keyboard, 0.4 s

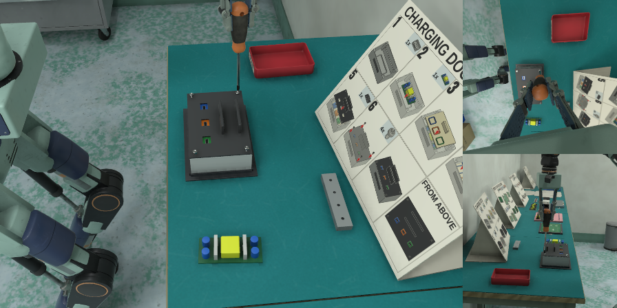R 14 446 764, 0 100 -1, 94 0 34, 31. Base. Camera 687, 0 74 68, 100 0 0

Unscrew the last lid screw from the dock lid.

> d4 s1 e51 l1 x30
